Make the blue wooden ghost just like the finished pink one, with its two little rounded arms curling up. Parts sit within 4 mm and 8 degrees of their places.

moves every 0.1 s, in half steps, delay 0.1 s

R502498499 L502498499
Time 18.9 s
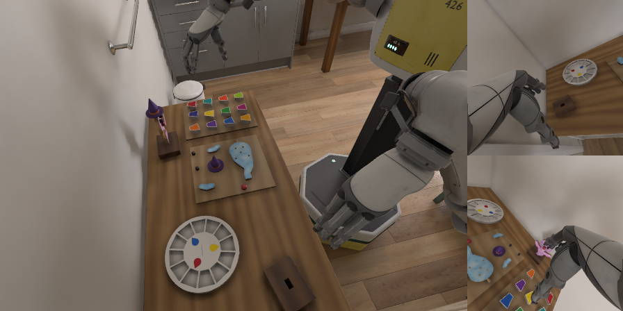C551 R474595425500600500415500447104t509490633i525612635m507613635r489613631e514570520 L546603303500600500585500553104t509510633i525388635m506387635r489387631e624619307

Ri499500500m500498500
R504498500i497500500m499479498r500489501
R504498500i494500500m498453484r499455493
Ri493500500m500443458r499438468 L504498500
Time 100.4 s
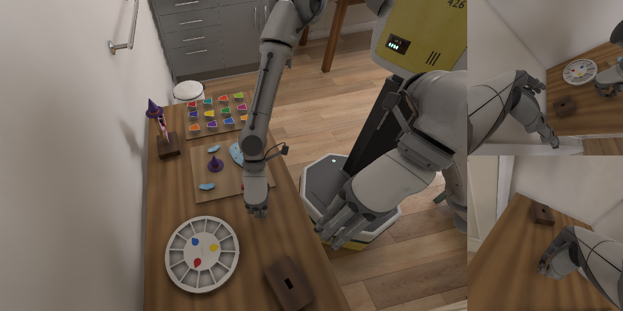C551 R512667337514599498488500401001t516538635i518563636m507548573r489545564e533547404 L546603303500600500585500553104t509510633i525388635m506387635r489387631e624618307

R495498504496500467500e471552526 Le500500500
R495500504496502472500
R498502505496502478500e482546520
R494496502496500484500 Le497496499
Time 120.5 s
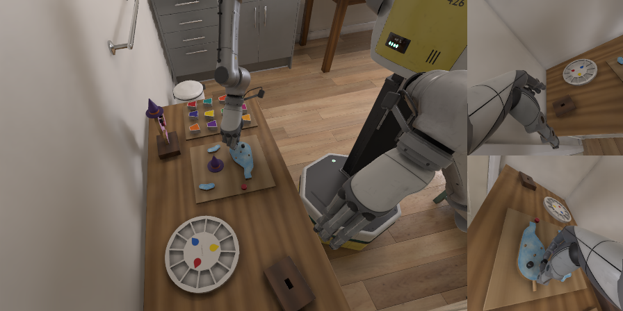C551 R491662401500600500472500404003t517537623i519563624m507548573r489544565e504537469 L546603303500600500585500553104t509510633i525388635m506387635r489387631e625618307

Rt500504499i501497499
Rt500503499
R503500501t499503499
R501504502t499503499
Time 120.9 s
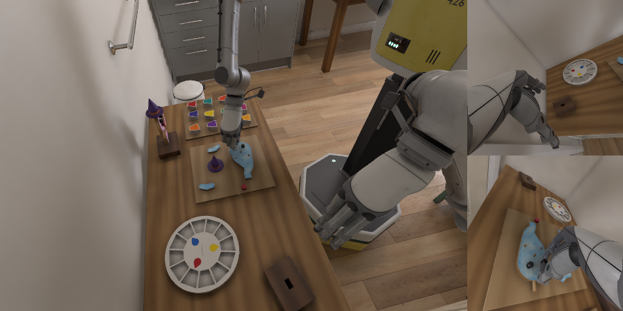C551 R491662401500600500472500404002t517537623i519563624m507548573r489544565e504537469 L546603303500600500585500553104t509510633i525388635m506387635r489387631e625618307

R501508502t499503499
R500508500t499503499
R500506500t499503499
R503504501t499503499
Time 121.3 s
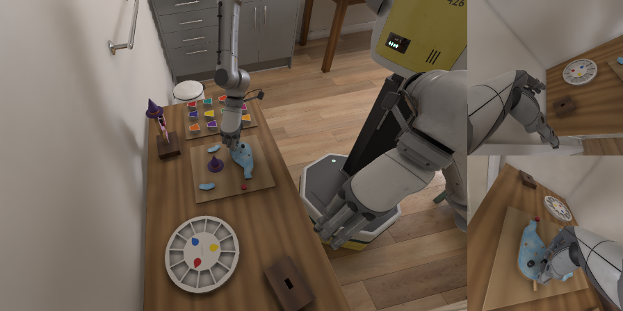C551 R491664401500600500472500404002t517537623i519563624m507548573r489544565e504539468 L546603303500600500585500553104t509510633i525388635m506387635r489387631e625618307

R503504501
hold
R503502501
R503502501
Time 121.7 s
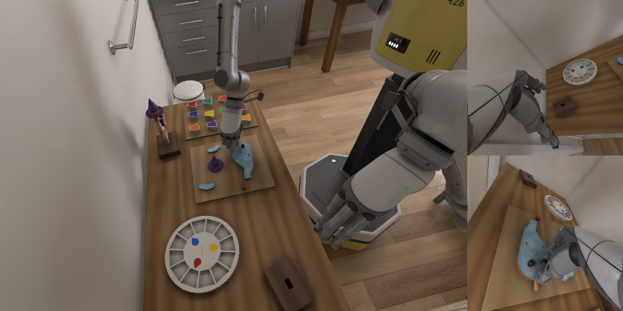C551 R491665401500600500472500404002t517537623i519563624m507548573r489544565e504540469 L546603303500600500585500553104t509510633i525388635m506387635r489387631e625618307

R501504502
hold
R503502501
R503502501
